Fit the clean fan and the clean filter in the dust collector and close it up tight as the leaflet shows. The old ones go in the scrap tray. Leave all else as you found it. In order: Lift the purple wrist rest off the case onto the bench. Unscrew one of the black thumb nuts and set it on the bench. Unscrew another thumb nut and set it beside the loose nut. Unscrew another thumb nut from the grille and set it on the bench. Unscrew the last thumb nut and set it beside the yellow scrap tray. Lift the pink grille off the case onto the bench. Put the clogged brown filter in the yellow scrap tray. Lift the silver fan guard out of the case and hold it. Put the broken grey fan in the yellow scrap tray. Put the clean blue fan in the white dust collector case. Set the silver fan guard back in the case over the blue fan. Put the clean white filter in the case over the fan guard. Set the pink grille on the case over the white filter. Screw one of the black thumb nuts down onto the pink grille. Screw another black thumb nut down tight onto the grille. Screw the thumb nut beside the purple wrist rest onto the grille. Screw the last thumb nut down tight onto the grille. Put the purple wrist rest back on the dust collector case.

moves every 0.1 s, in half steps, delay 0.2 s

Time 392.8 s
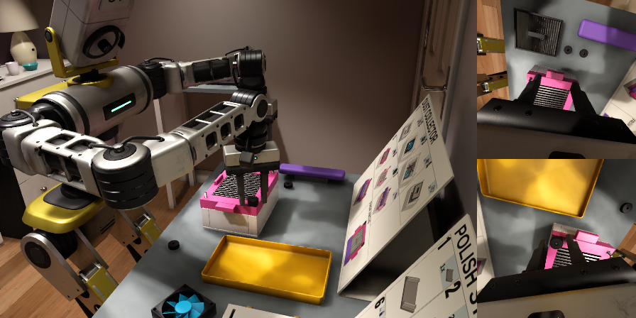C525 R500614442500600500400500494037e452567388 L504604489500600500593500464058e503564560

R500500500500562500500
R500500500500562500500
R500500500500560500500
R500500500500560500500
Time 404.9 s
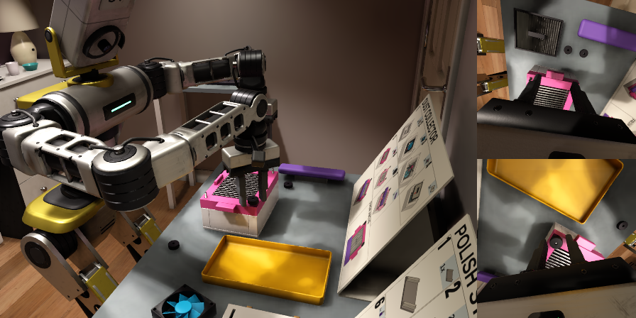C525 R500614442500600501405500468036e452567388 L504604489500600500593500464058e503564560

R500500500500560500500
R500500500500562500500
R500500500500562500500
R500500500500560500500
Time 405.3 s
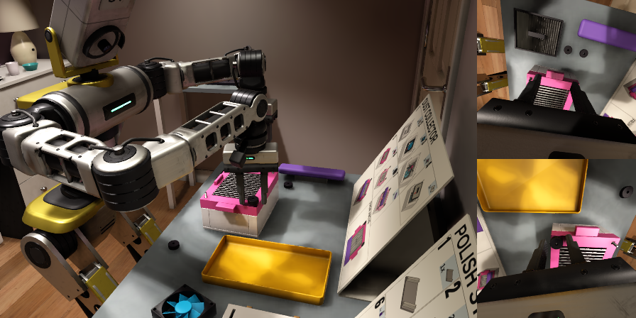C525 R500614442500600501401500514036e452568388 L504604489500600500593500464058e503564560

R500500500500560500500
R500500500500562500500
R500500500500562500500
R500500500500562500500
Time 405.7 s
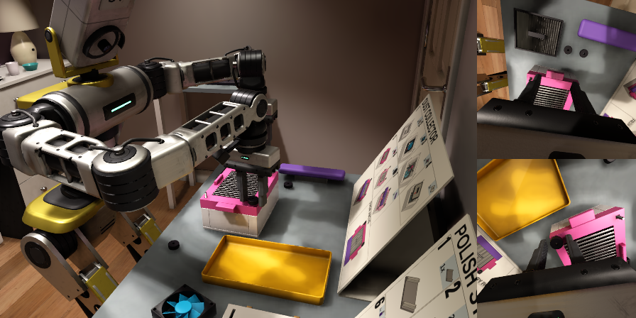C525 R500614442500600500418500557036e452568388 L504604489500600500593500464058e503564560

R500500500500562500500
R499500502500554500500
R499500502500530500500
hold
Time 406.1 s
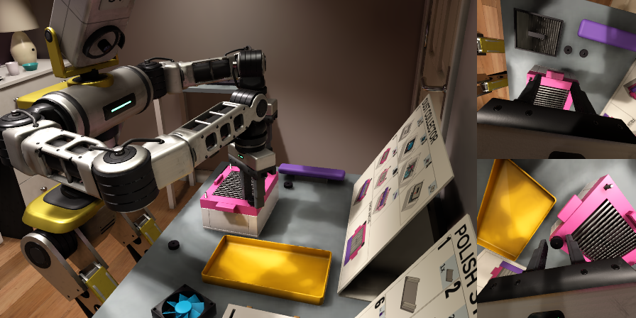C525 R500614442501600500452500588036e452568388 L504604489500600500593500464058e503564560

hold
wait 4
R500500500500500500496
hold
R500500500500500500496
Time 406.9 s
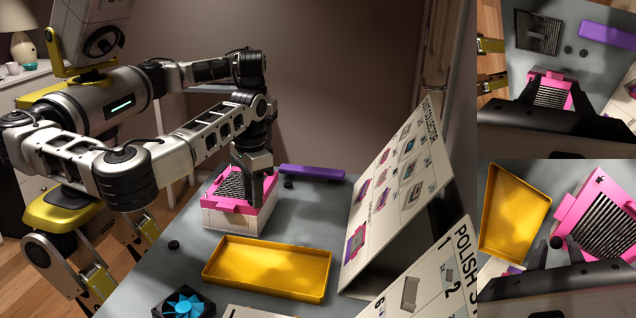C525 R500614442501600500459500591036e452568389 L504604489500600500593500464058e503564560

R500500500500500500496
R500500500500500500496
R500500500500500500496
R500500500500500500496
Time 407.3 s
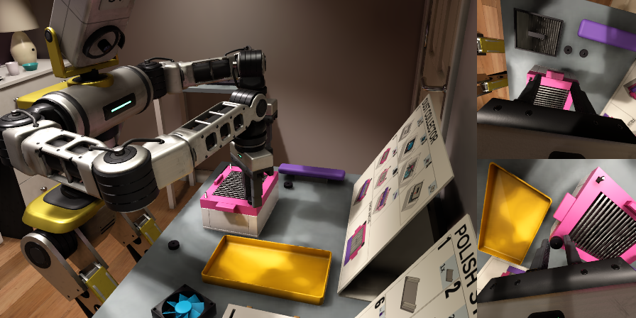C525 R500614442501600500459500591028e452568389 L504604489500600500593500464058e503564560

R500500500500500500496
hold
R500500500500500500496
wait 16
R500500500500490500500
R500500500500460500500
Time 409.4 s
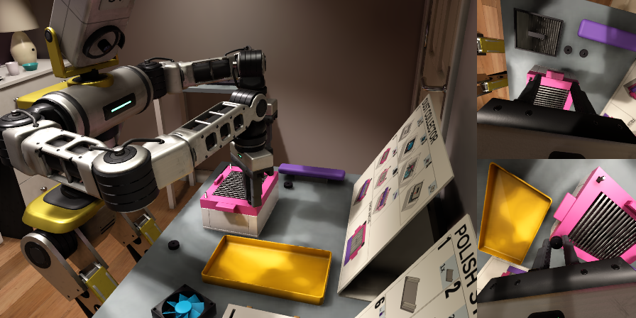C525 R500614442501600500459500591023e452568388 L504604489500600500593500464058e503564560

R500500500500432500500
R500500500500422500500
R500500500500422500500
R500500500500422500500
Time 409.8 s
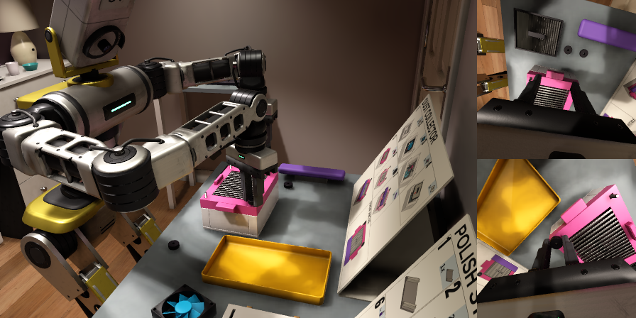C525 R500614442501600500430500572023e452568388 L504604489500600500593500464058e503564560

R500500500500420500500
R500500500500420500500
R499500502500422500500
R499500502500422500500
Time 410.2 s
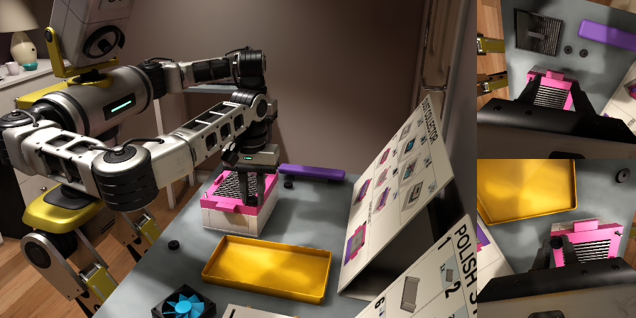C525 R500614442500600501402500520023e452568388 L504604489500600500593500464058e503564560

R499500502500420500500
R500500500500420500500
R500500500500420500500
R500500500500420500500
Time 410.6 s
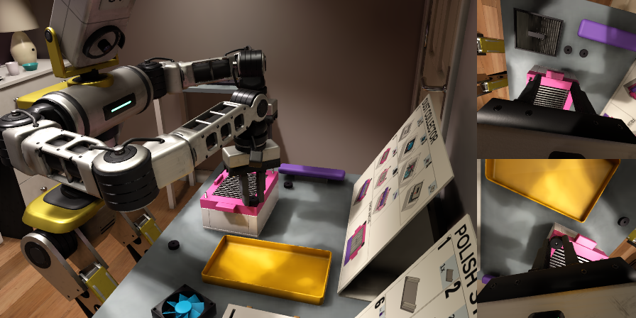C525 R500614442500600501408500462023e452568389 L504604489500600500593500464058e503564560

R500500500500420500500
R500500500500422500500
R500500500500422500500
R500500500500420500500
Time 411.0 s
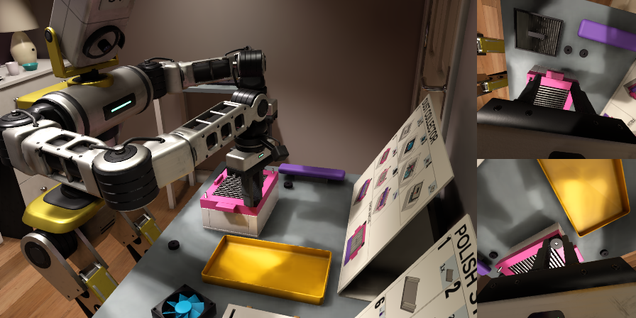C525 R500614442500600500446500416023e452567389 L504604489500600500593500464058e503564560

R500500500500420500500
R500500500500422500500
R500500500500422500500
R500500500500430500500
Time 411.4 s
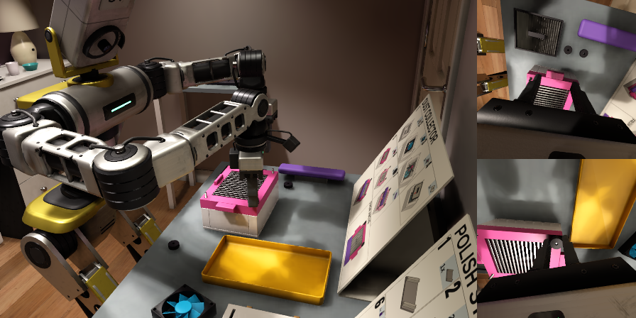C525 R500614442499600500502500400023e453567389 L504604489500600500593500464058e503564560

R500500500500460500500
hold
hold
R500500500500500500500
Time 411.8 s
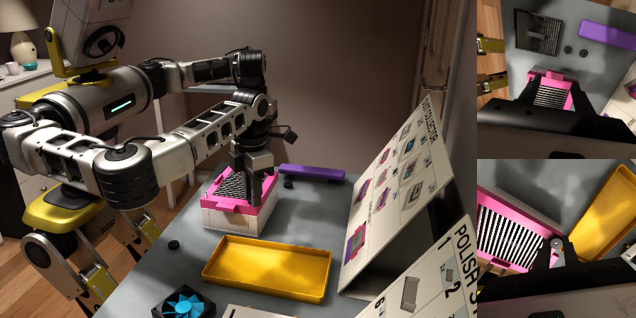C525 R500614442499600500541500409023e453567389 L504604489500600500593500464058e503564560

hold
hold
R500498500
hold
hold
R500500500
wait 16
R500500500500500500515
R500500500500500500513
hold
hold
hold
hold
hold
hold
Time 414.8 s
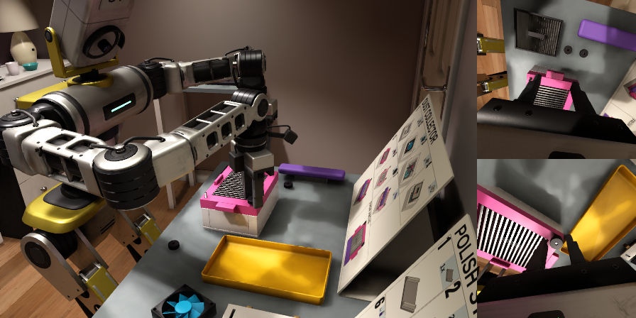C525 R500614442499600500541500409036e453567389 L504604489500600500593500464058e503564560

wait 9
R500500500500514500500
R500500500500538500500
R500500500500556500500
R500500500500562500500
R500500500500562500500
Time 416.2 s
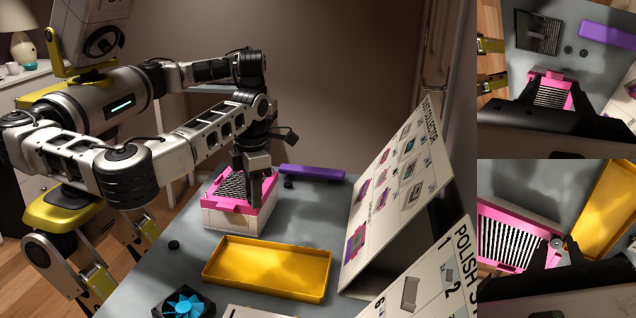C525 R500614442499600500523500403036e453567389 L504604489500600500593500464058e503564560

R500500500500560500500
R500500500500560500500
R500500500500562500500
R500500500500562500500
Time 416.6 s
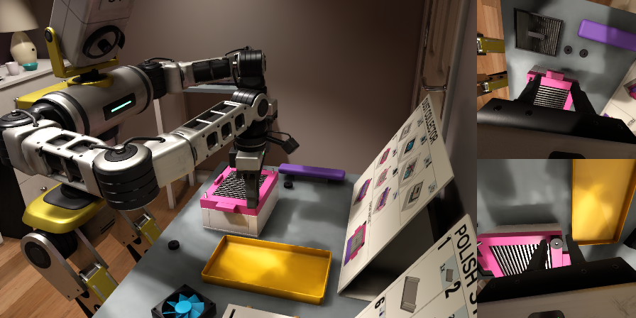C525 R500614442499600500477500403036e453567389 L504604489500600500593500464058e503564560

R500500500500562500500
R500500500500562500500
R498500499500560500500
R500500500500560500500
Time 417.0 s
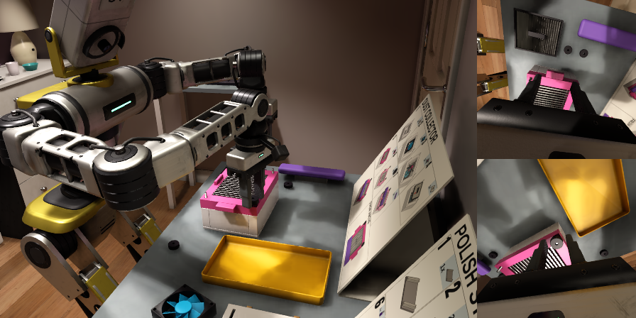C525 R500614442499600500435500424036e453568389 L504604489500600500593500464058e503564560

R500500500500562500500
R499500502500562500500
R500500500500560500500
R502500501500560500500
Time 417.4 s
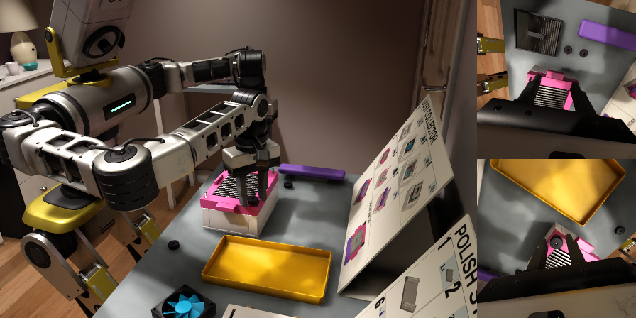C525 R500614442500600500408500461036e452568389 L504604489500600500593500464058e503564560

R502500501500562500500
R500500500500562500500
R500500500500562500500
R500500500500560500500
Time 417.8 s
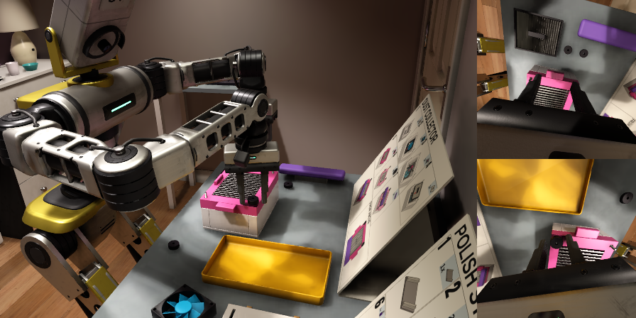C525 R500614442500600501400500506036e452568389 L504604489500600500593500464058e503564560

R500500500500560500500
R500500500500562500500
R500500500500562500500
R500500500500560500500
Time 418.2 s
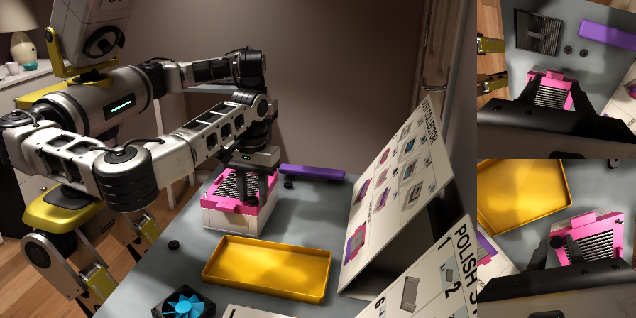C525 R500614442500600501414500550036e452568389 L504604489500600500593500464058e503564560

R498500499500560500500
R498500499500562500500
R500500500500548500500
R500500500500522500500
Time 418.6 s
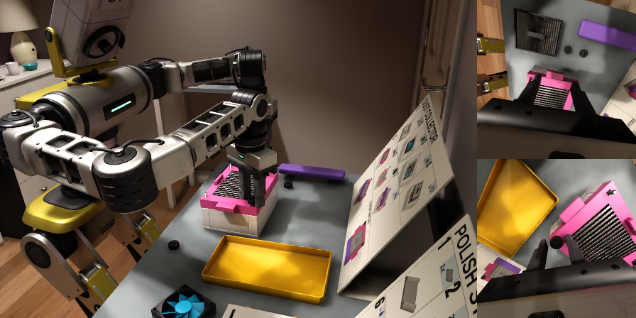C525 R500614442500600501445500584036e452568388 L504604489500600500593500464058e503564560

hold
R500500500500500500500
R502500501
hold
hold
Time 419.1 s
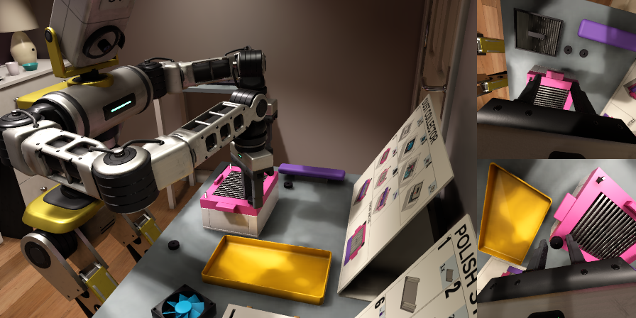C525 R500614442500600501459500591036e452568388 L504604489500600500593500464058e503564560

hold
R500500500500500500496
hold
R500500500500500500496
hold
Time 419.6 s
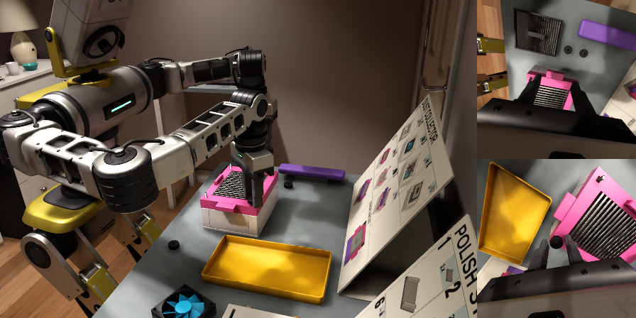C525 R501614442500600501459500591032e452568389 L504604489500600500593500464058e503564560

R500500500500500500496
hold
R500500500500500500496
hold
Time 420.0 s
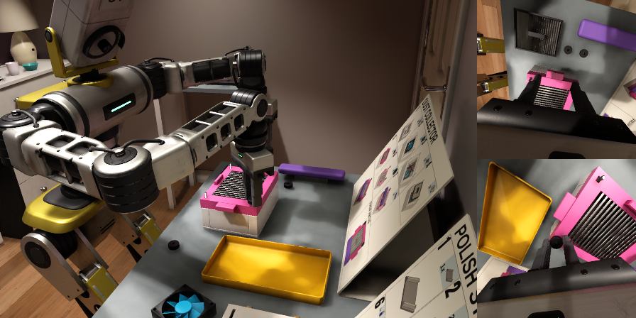C525 R501614442500600501459500591024e452568389 L504604489500600500593500464058e503564560

R500500500500500500496
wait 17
R500500500500482500500
R500500500500450500500
R500500500500428500500
R500500500500422500500
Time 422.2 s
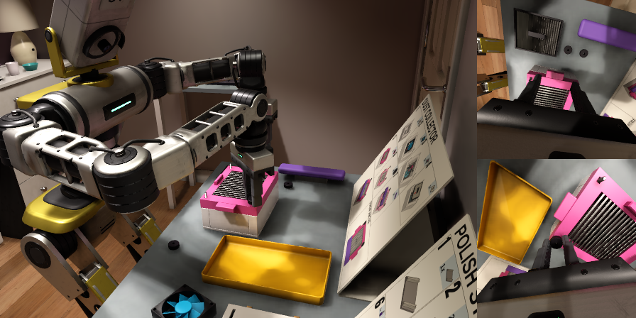C525 R501614442500600501455500589023e452568389 L504604489500600500593500464058e503564560

R500500500501422498500
R500500500501422498500
R500500500500420500500
R500500500500420500500
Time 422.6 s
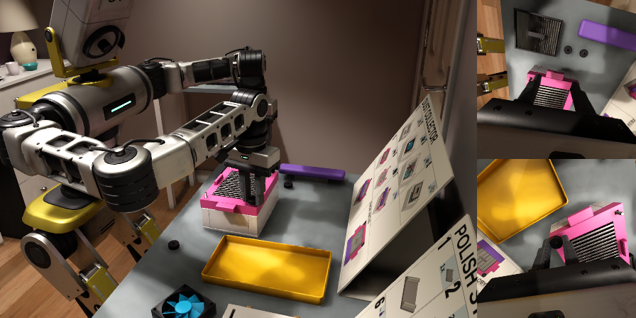C525 R500614442500600501414500551023e452568389 L504604489500600500593500464058e503564560

R500500500500420500500
R500500500500422500500
R500500500500422500500
R500500500500420500500
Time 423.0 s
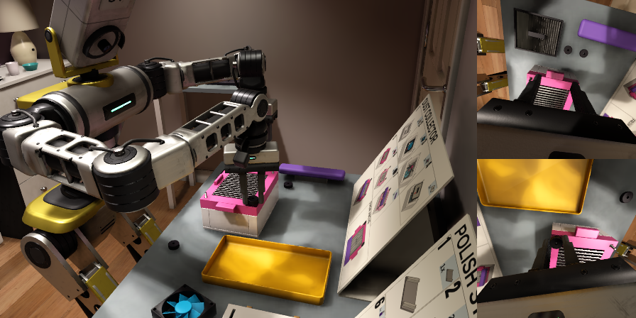C525 R500614442500600501400500493023e452568389 L504604489500600500593500464058e503564560

R500500500500420500500
R500500500500420500500
R500500500501420498500
R500500500501422498500
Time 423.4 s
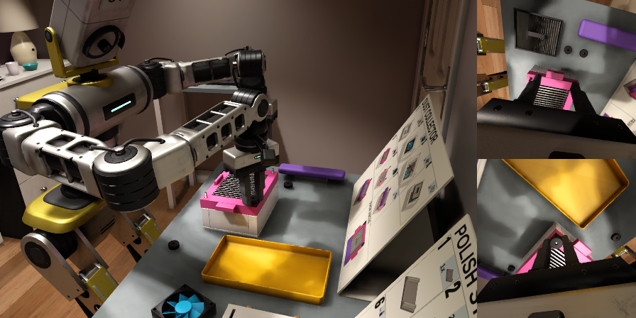C525 R500614442499600501421500438023e452568389 L504604489500600500593500464058e503564560

R500500500500422500500
R500500500500420500500
R500500500500420500500
R500500500500420500500
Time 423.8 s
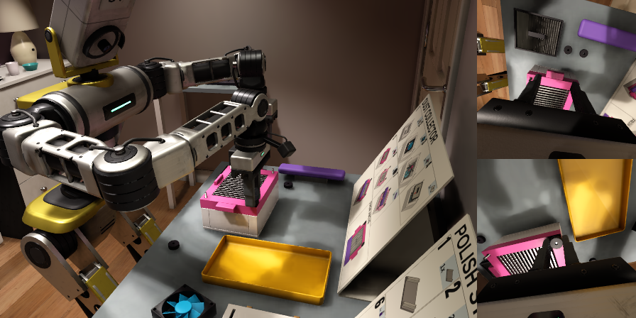C525 R500614442499600500469500405023e453568389 L504604489500600500593500464058e503564560

R500500500500422500500
R500500500500440500500
R500500500500470500500
hold
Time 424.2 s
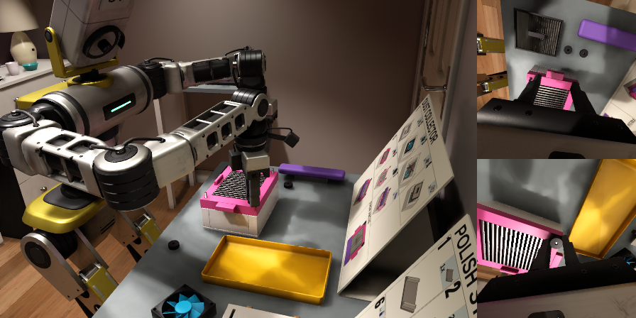C525 R500614442499600500528500404023e453567389 L504604489500600500593500464058e503564560

hold
hold
hold
R500498500
hold
R500496500
hold
R500500500
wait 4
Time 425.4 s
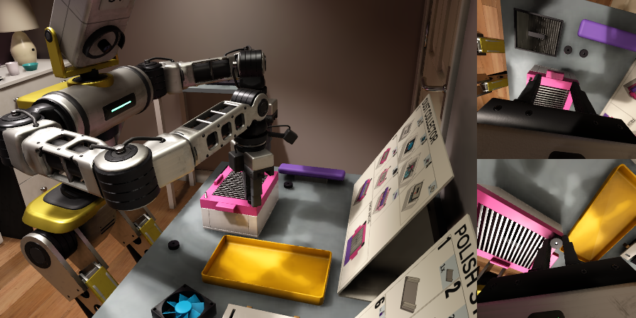C525 R500614442499600500541500409023e453567389 L504604489500600500593500464058e503564560

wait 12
R501500498500500500514
hold
hold
hold
hold
hold
hold
hold
hold
hold
hold
R499500502500500500496
hold
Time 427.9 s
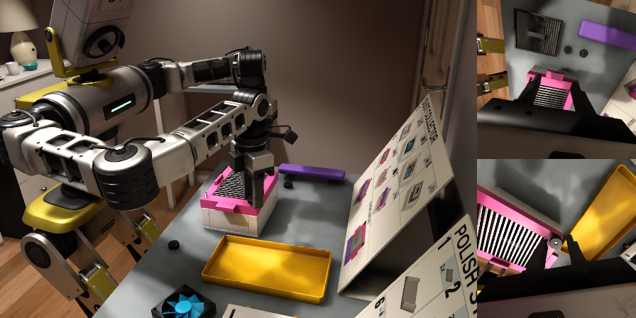C525 R500614442499600500541500409037e453567389 L504604489500600500593500464058e503564560

R500500500500500500496
hold
R500500500500500500496
R500500500
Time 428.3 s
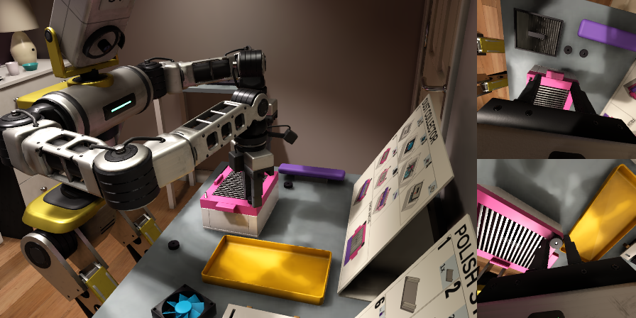C525 R500614442499600500541500409029e453567389 L504604489500600500593500464058e503564560

R500500500500500500496
hold
R500500500500500500496
hold
R500500500500500500496
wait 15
R500500500500500500515
R500500500500500500513
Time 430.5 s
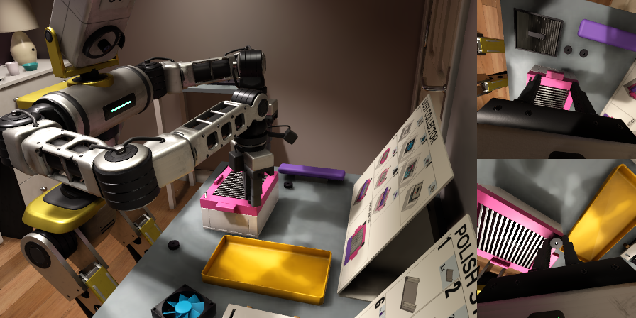C525 R500614442499600500541500409023e453567389 L504604489500600500593500464058e503564560

hold
hold
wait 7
R500500500500510500500
R500500500500534500500
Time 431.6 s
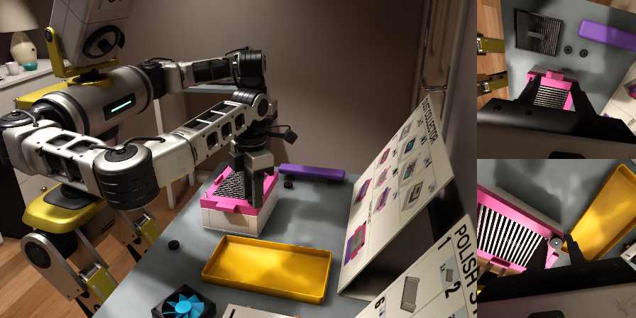C525 R500614442499600500541500409036e453567389 L504604489500600500593500464058e503564560

R500500500500552500500
R500500500500560500500
R500500500500562500500
R500500500498562499500
